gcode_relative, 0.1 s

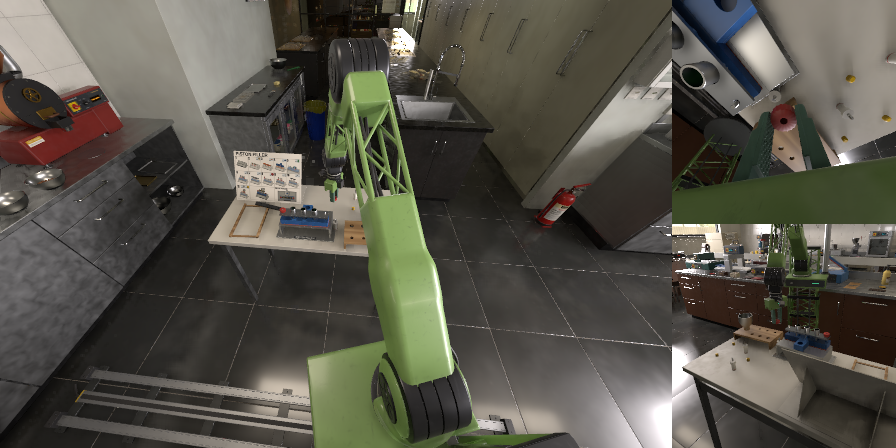R 894 17 194, 0 0 -100, 80 -60 0, 28. Base. Camera 19 179 938, 68 -13 -72, -19 -98 0

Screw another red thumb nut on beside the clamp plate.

G91 G1 X-10.0 Y11.5 Z3.4 A0.0 B0.1 C3.7 S15.6
